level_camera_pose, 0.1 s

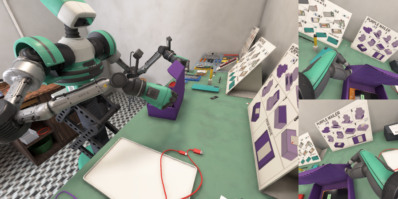R 74 249 464, 53 54 66, 74 10 -67, 0, tips 14 43 123, 17 55 126, 7 44 64, -10 41 57, -22 42 51. L 176 249 718, -6 54 -84, -100 -10 1, 0, tips 14 -39 124, 16 -52 126, 6 -44 66, -10 -41 58, -21 -40 52. Base. Camera 395, -4 49 87, 100 8 0
R518562366553554566574510433000t500500500i500500500m500500500r500500500l500500500 L544562430494554416400490501000t500500500i500500500m500500500r500500500l500500500 B500500500

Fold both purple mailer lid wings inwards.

R517562370562555556562510422000t503505498i502490497m500501499 L540562428508554416402490484000t503495498i502510497m500500498r499499499l500499499
